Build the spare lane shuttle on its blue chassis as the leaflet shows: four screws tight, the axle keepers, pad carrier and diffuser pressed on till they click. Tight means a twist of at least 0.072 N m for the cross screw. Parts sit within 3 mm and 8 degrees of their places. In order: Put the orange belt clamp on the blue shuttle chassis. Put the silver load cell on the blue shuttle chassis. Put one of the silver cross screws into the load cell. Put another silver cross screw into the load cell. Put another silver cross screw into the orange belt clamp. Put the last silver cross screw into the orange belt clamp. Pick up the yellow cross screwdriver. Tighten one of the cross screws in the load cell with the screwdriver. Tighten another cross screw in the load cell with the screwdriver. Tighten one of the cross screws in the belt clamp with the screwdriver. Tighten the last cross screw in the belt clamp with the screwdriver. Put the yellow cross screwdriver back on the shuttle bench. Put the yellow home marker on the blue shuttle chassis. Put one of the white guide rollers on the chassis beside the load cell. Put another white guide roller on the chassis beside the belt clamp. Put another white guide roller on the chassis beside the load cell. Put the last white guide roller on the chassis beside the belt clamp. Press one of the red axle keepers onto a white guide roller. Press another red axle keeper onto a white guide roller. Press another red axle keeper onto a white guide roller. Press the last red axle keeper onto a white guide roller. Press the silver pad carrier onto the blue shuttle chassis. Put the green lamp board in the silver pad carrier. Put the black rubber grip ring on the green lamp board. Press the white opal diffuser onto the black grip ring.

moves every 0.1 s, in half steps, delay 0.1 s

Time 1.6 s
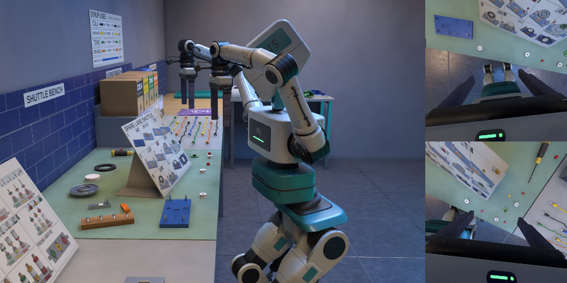C514 R470574716500600500470500596128e530533753 L506576628500600500470500596128e552522570

hold
R500496500 L500496500
R500488500e500488500 L500486500e500488500
R500474500e500472500 L500474500e500472500
R500462500e500462500 L500464500e500460500
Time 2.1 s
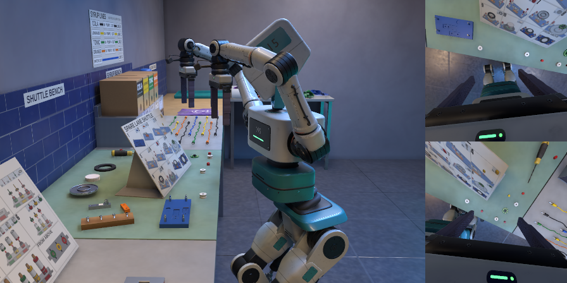C514 R470572716500600500470500596128e530532753 L506573628500600500470500596128e552521570

R500454500e500458497 L500454500e500458500
R500448500e501456496 L500448500e500458503
R500454500e500458497 L500454500e499460502
R500460500e500460500 L500460500e500460500
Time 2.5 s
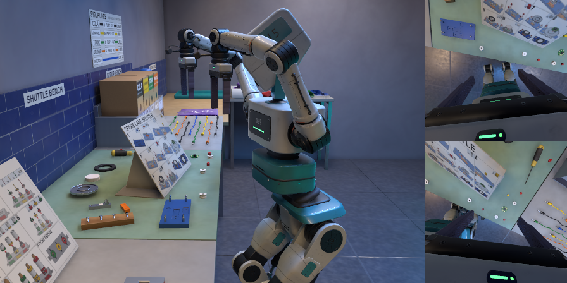C514 R470561716500600500471500596128e530523752 L506563628500600500470500596128e552513571

R500462500e500460500 L500460500e500460500
R500462500e500460500 L500462500e500460500
R500460500e500460500 L500462500e500460500
R500460500e499460502 L500460500e500460500
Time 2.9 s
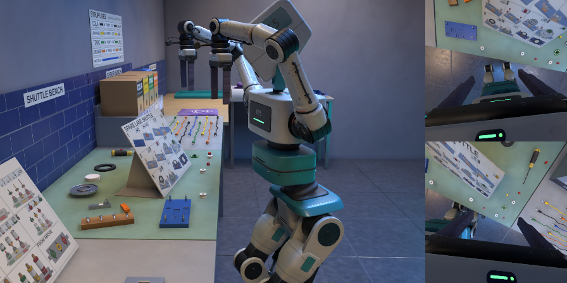C514 R470553716500600500470500596128e530514752 L506554628500600500470500596128e552504571

R500460500e499460502 L500460500e500460500
R500462500e500460500 L500462500e500460500
R500462500e500460500 L500462500e500460500
R500460500e500460500 L500458500e500460500
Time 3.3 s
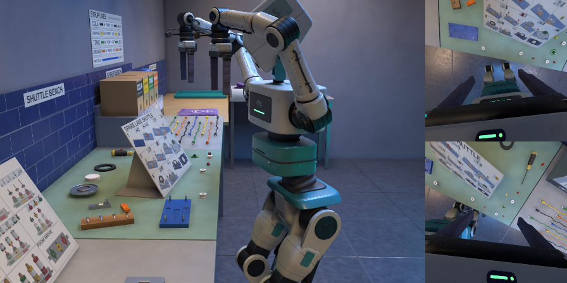C514 R470544716500600500471500596128e530505752 L506546628500600500470500596128e552495571

R500460500e500460500 L500460500e500460500
R500462500e499460502 L500464500e500460500
R500470500e501462506 L500470500e500460497
R500482500e501474506 L500480500e500470497
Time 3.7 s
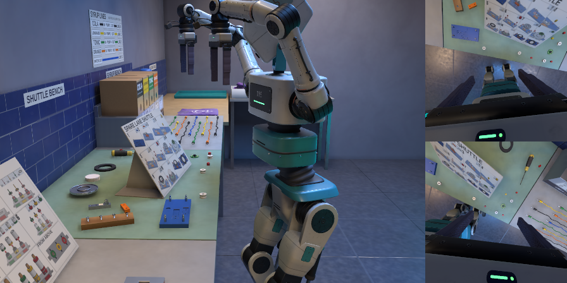C514 R470535716500600500470500596128e530496752 L506537628500600500470500596128e552486571

hold
hold
hold
hold
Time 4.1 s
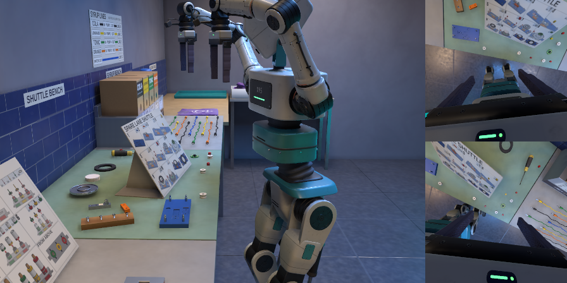C514 R470534716500600500471500596128e530493753 L506536628500600500470500595128e552482570

hold
hold
R498500499497500500500
R497500498493502502500
R495502496488504506500
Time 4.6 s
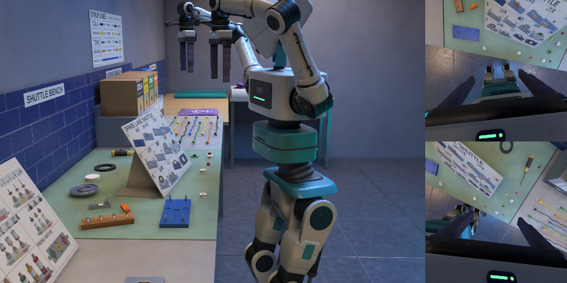C514 R470534716500600499471501596128e530493753 L506536628500600500470500596128e552482570

R492502494484506508500e513516523
R490502490477506510500e517520528
R488500486470508510500e519530535
R485498481463510512500e517540541
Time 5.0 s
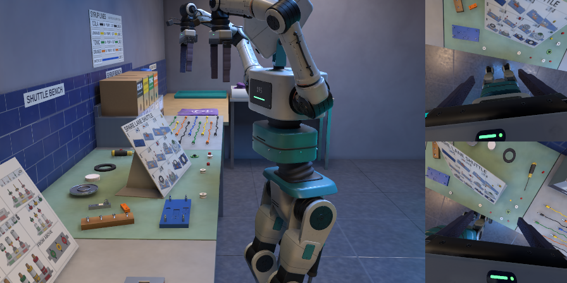C514 R468535714493598484474514596128e532497758 L506536628500600500470500596128e552482570

R482494474459510514500e517550543
R481488468453510515500e515558547
R480478460449508514500e510566546
R482470451443508512500e504572544
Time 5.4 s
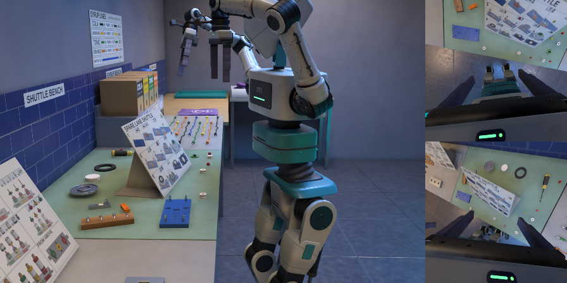C514 R464533708481587454479542588128e536507768 L506536628500600500470500596128e552482570

R484460445440506509500e498580539
R487450442437504507500e487586533
R491448443438502503500e478588526
R498452446442498496500
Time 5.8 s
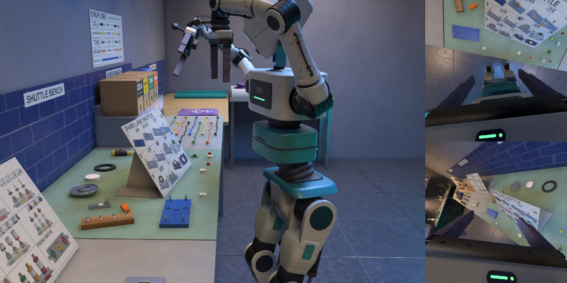C514 R461523696474556421478576561128e535524776 L506536628500600500470500596128e552482570

R506468446453494489500
R508490446465492483500e450574500
R511518443477488477500e443570489
R516548439493484472500e436558481 Le500500500
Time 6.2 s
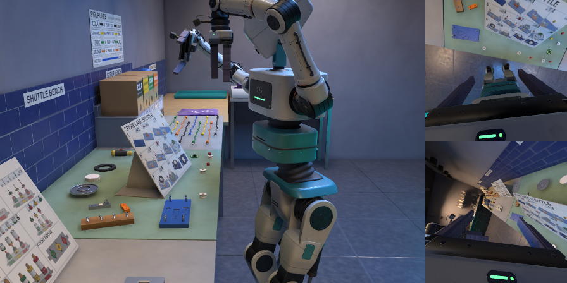C514 R462518684481530406485593533128e527542778 L506536628500600500470500596128e552482570

R522572439509482469500e434546475
R530584435520480470500e433528469 Le498498499
R533594437529480475500e434516465
R538592444536480480500e433506459
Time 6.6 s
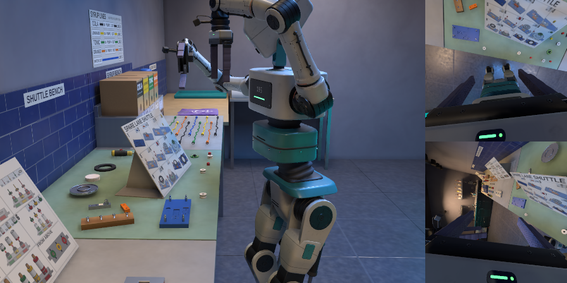C514 R467535670502540408501592540128e513552773 L506536628500600500470500596128e551482570

R539588449540484480500e437494457 Le500500500
R538584456544486486500e440484457
R537580465546488492500e444478455
R531576476547490498500e452468454 Le500498497
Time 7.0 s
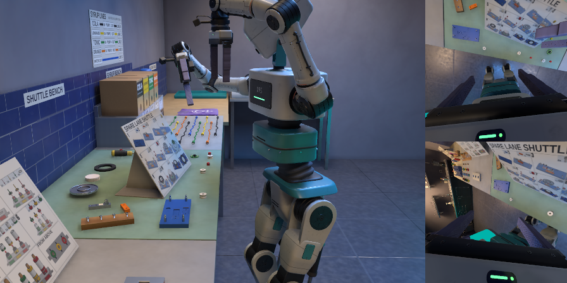C514 R476554659519565426505574567128e499552763 L506536628500600500470500596128e551482570

R524570488547494501500e460462457
R517562498546498505500e464460455
R509552504544500508500e470458457
R503544512543502510500e476454459
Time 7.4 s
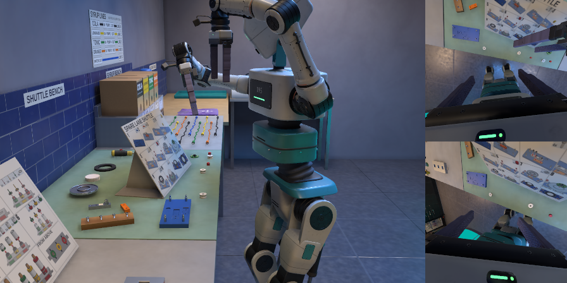C514 R481569657520587454502546589128e489544753 L506536628500600500470500596128e551482570

R497538518540504513500e482454464
R491530521536504515500e487458467
R490522523532506514500e492460471
R490516523527506513500e495464476
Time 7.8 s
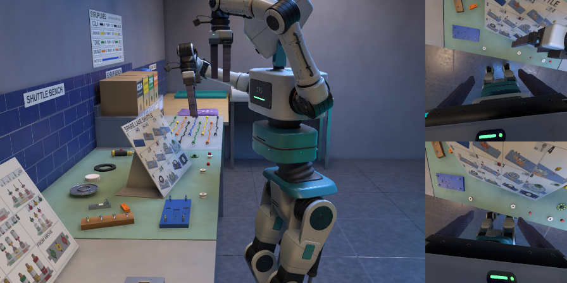C514 R480576661511598481501519598128e485534745 L506536628500600500470500596128e551482570

R490510520523504513500e497470480
R489508517517504511500e499476484
R492504514514504508500e500482487
R494502511509502504500e500488493
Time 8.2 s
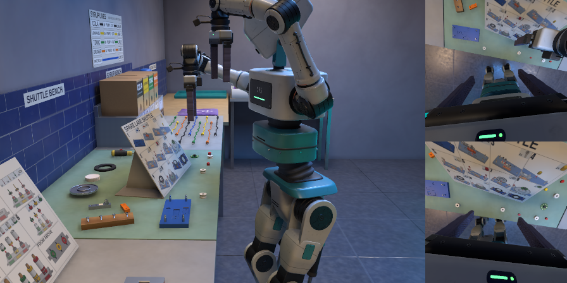C514 R477579665502600497504503600128e484527740 L506536628500600500470500596128e551482570

hold
hold
hold
B501500496
B505500486
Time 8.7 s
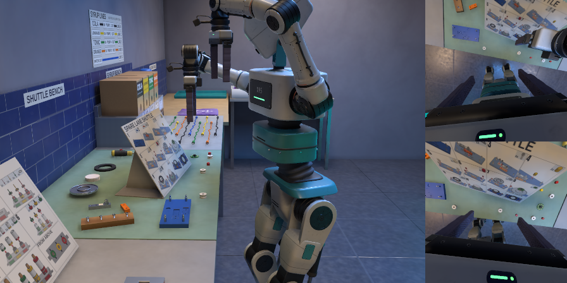C514 R477579666500600500505500600128e484526739 L506536628500600500470500596128e551482570

B510500471
R499502502500502500500 B514499456
B518499444
R500500503 L499500504 B521499436
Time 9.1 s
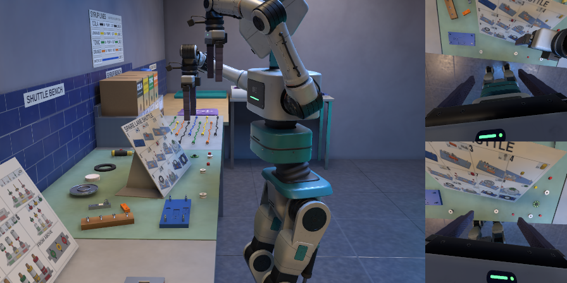C514 R475579675500600500516500599128e488526746 L499536634500600500480500598128e541482572

B523499431
R499500502 B523498429
B522498431
B520499437
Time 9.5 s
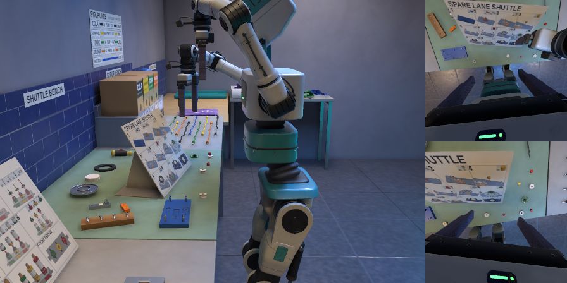C514 R472579695500600500536500593128e500526761 L488536650500600500501500600128e516482579

B518499446
B514500458
R500500497 B509500472
L501500498 B504500487
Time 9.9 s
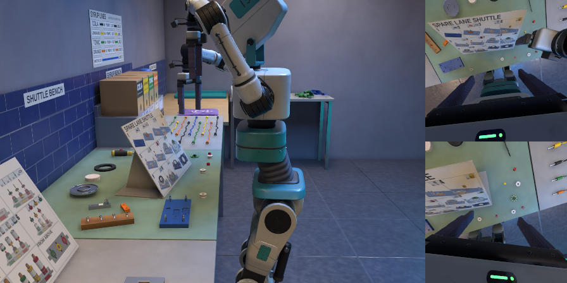C514 R473579709500600499550500587128e512526771 L482536662500600500517500599128e498482589

R501498496 L501500496
hold
hold
R499500502
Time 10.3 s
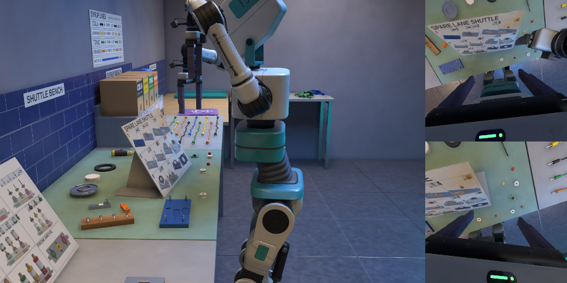C514 R474579709500600500551500586128e514526771 L481536663500600500518500598128e495482590

hold
hold
hold
L493514482500496500460
L485532461500494500460
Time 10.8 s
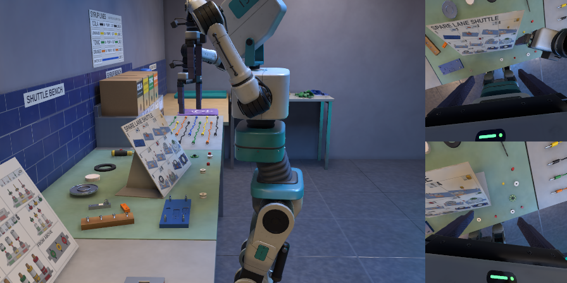C514 R473579709500600500551500586128e514526771 L481536663500600500518500598128e495482590

L478546440500490500460
L472554428500488500500e492516428
L469560421500488500500e495520424
L471562420500486500467e495524424
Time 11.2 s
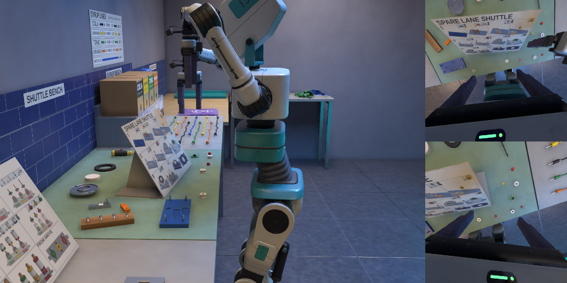C514 R473579709500600500551500586128e514526771 L477545651500600500511500599107e493485578

L471562420498486499500e495530428
L471562420498488499500e498534430
L471562420499486502500e499536432
L469560421499486502500e499542432
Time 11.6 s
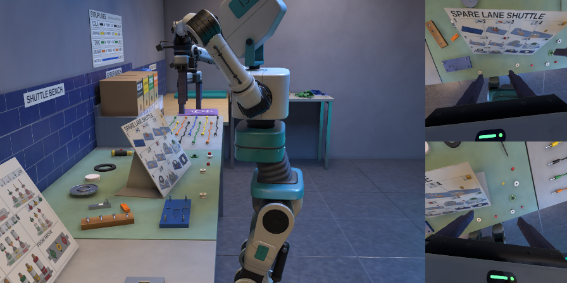C514 R473579710500600500551500586128e514526771 L470559633500600500501500600074e492492561

L471562420500488500500e492558431
L468562420498488499500e494564432
L468562420497486500500e505558438
L471562420499486502500e507566438
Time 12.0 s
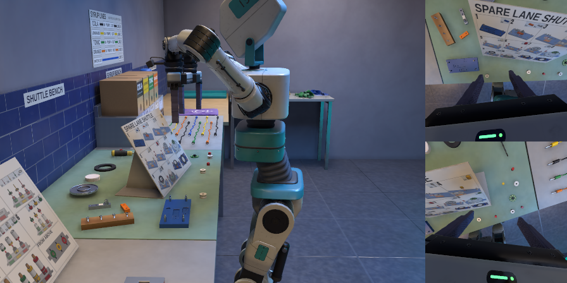C514 R473579709500600500551500586128e514526771 L463573616500600501491499600074e491504546

L471562420499486502500e509574439
L469562419497486500500e516568447
L468562420497488500500e518574451
L469560421499488502500e522574454
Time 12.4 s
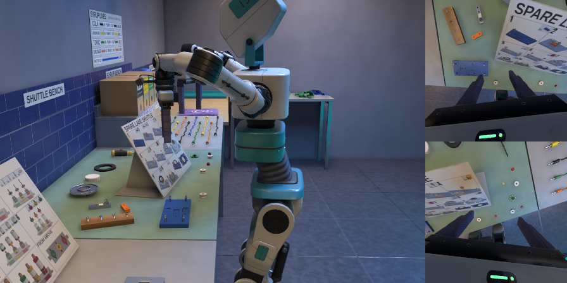C514 R473579709500600500551500586128e514526771 L457587598500600501480499598074e494519533

L468562420500486500500e525572461
L467564422500486500500
L457568434499486502500
L445572453497486500500e491526498
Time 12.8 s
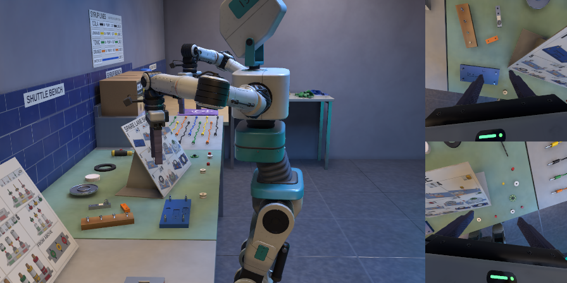C514 R473579709500600500551500586128e514526771 L450601581501600501471499596074e499535524

L434574475497486500500
L428574493499488502500
L426572501500488503500
L426570504500488503500
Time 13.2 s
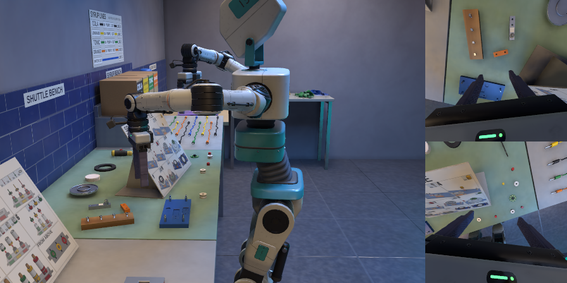C514 R473579710500600500551500586128e514526771 L437617574501600500461500592074e493538526

L438558505500490503500
L452542506500494503500
L474522505
L489506504
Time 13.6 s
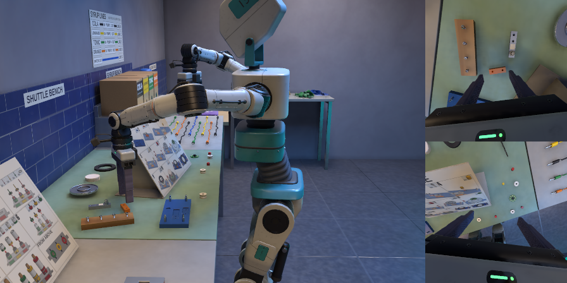C514 R473579710500600500551500586128e514526771 L424630574501600500454500589074e483540534

hold
L499498502
hold
hold
L502508501500498500500
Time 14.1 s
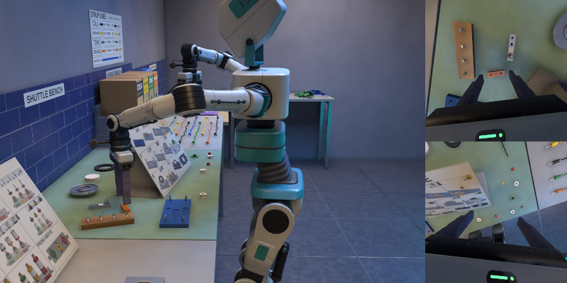C514 R473579710500600500551500586128e514526771 L423631575500600500454500589074e482540534

L504516501
L504520501
L502524501
L500526500
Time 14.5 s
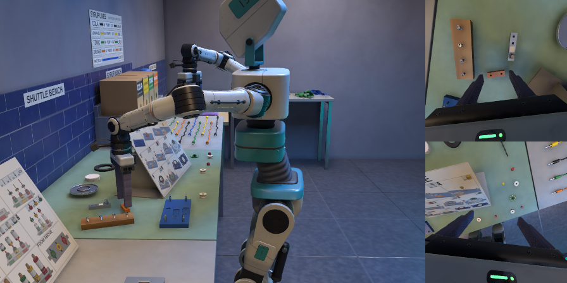C514 R473579710500600500551500586128e514526771 L423634575500600500454500589074e482541534

L500522500500500500460e497516500
L500516500500500500460
L498510499499500502460
hold
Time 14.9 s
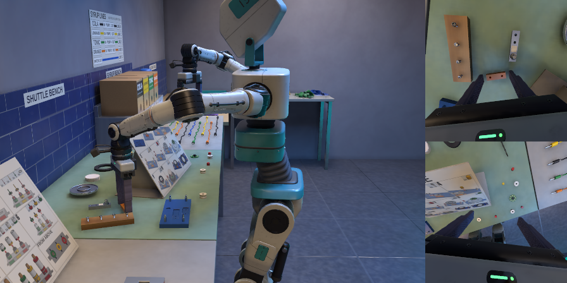C514 R473579709500600500551500586128e514526771 L423639575500600500454500589064e481544535

L500500500500500500460
L500500500500500500490
L500500500500500500490
L500500500500500500490
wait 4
L500486500
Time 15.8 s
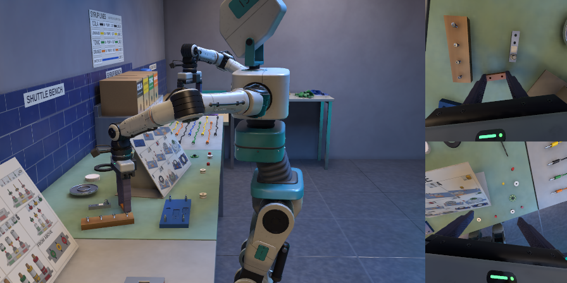C514 R473579710500600500551500586128e514526771 L423639575500600500454500589055e481544535

L503470500
L511456498
L524454495500502500500
L554464488500512500500
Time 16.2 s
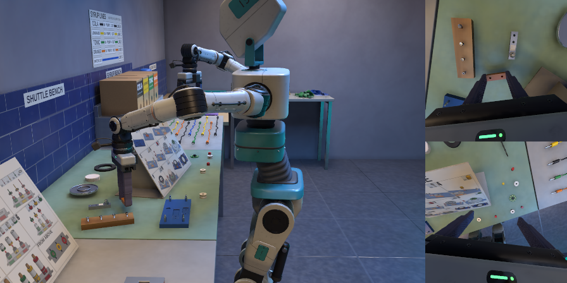C514 R473579710500600500551500586128e514526771 L425632575499600500454500589055e483543533

L586480483500522497500
L603492481500528497500
L607498479501530498500
L607500479501530498500
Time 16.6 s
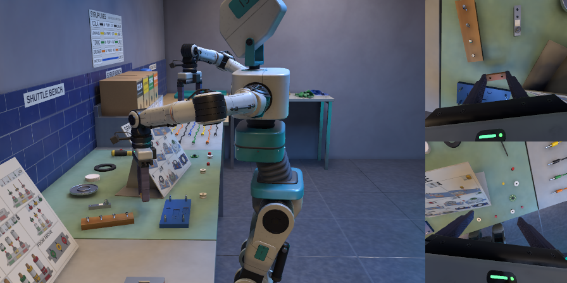C514 R473579709500600500551500586128e514526771 L443628571499600500470500595055e496544524

L607502479500530497500
L604504479498530499500
L599508480498528499500e601542484
L578518484500520497500e579534492
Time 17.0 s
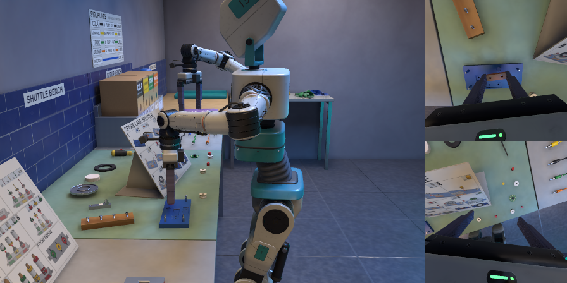C514 R473579710500600500551500586128e514526771 L466628566499600500492500600055e519552515

L550528490500510497500e550520498
L524522495e524510498
hold
L500500500
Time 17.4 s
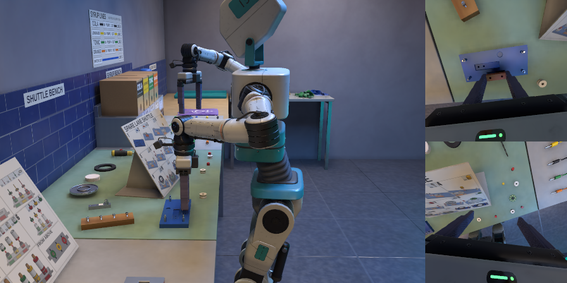C514 R473579710500600500551500586128e514526771 L475632564500600500499500600055e531558514

hold
L500502500
L500508500500502500500
L498516499
L498520499e493490500
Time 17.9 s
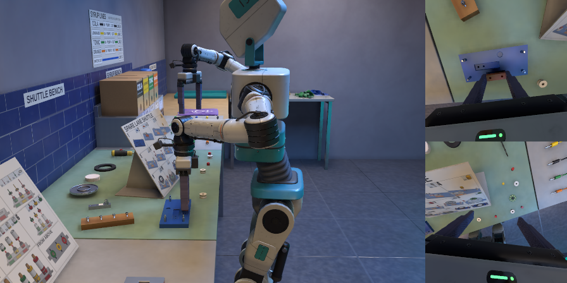C514 R473579710500600500551500586128e514526771 L475633564500600500499500600055e531558514

L500518500e493488500
L500510500
hold
hold
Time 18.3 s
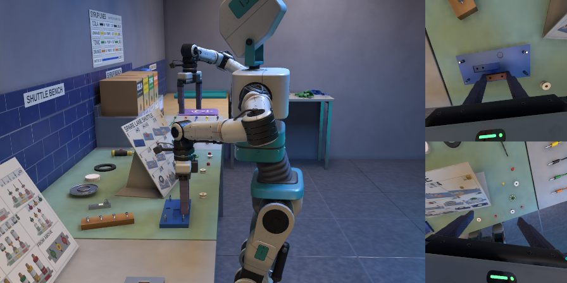C514 R473579710500600500551500586128e514526771 L475636564500600500499500600055e530556514

L502502501500500500510
L502502501500500500509
hold
hold
hold
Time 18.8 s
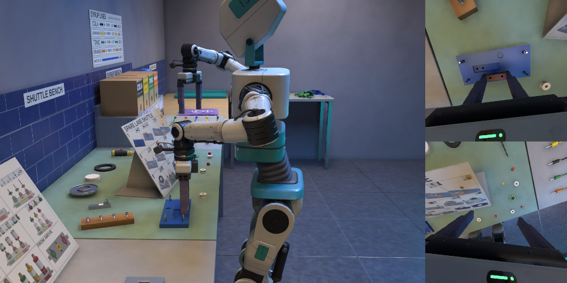C514 R473579710500600500551500586128e514526771 L475636564500600500499500600061e530556514

hold
L500498500
L500490500
L498480499
L493466500
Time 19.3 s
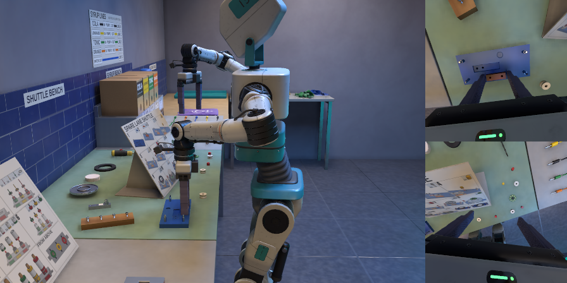C514 R473579710500600500551500586128e514526771 L475636564500600500500500600064e530556514

L480458500500496500500
L450464502500476500500
L423476502500452500528
L409486504500438500500
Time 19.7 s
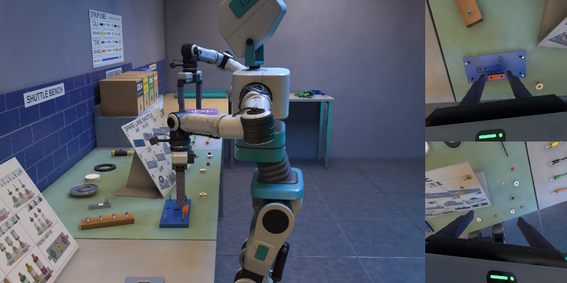C514 R474579710500600500551500586128e514526771 L470628564500600500492500600064e526555514

L406492504500434500500
L405494503500432500500
L405494503500432500500
L405494506499432502500e427472533
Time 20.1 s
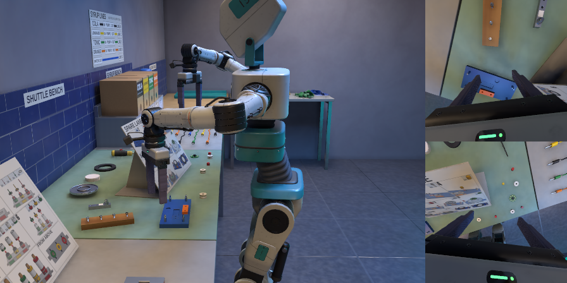C514 R473579710500600500551500586128e514526771 L450626565501600500445500584092e507548518

L406496508500432503500e428472538
L405496513500432503500
L407500517499432502500
L407500522499432502500
